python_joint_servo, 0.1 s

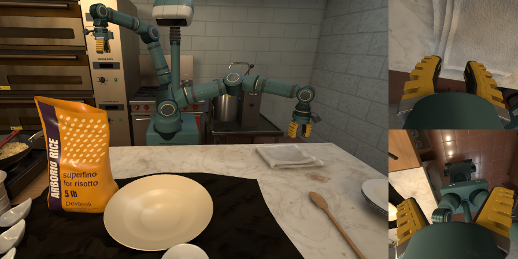R joints -44 19 6 77 -15 100 49, 390 48 448, 0 0 -100, 0 -100 0, 87. L joints 7 -71 -101 46 -53 83 -50, -576 394 103, -1 1 -100, 100 4 -1, 40. Torso joints 127. Camera 5 1302 490, -8 -93 -36, -100 8 2
right.servo_j([-0.760, 0.334, 0.105, 1.337, -0.263, 1.738, 0.854])
right.gripper.move(0.087)
left.servo_j([0.129, -1.235, -1.756, 0.796, -0.928, 1.446, -0.874])
left.gripper.move(0.040)
torso.move(0.127)

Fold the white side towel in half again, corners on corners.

left.servo_j([0.160, -1.271, -1.770, 0.846, -0.940, 1.405, -0.871])
left.gripper.move(0.041)
